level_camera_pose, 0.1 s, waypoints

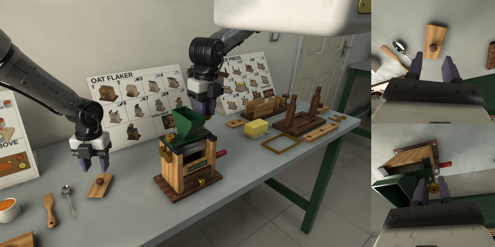R 56 276 626, 0 100 0, 83 0 56, 25. L -269 413 543, 0 100 0, 100 0 -3, 44. Base. Camera 1349, 0 45 89, 100 1 0
R514569406500600500583500556025 L433603386500600500600500497044 B500500500

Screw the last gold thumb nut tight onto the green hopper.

R512570405500600500582500557021 L433603386499600500600501497044
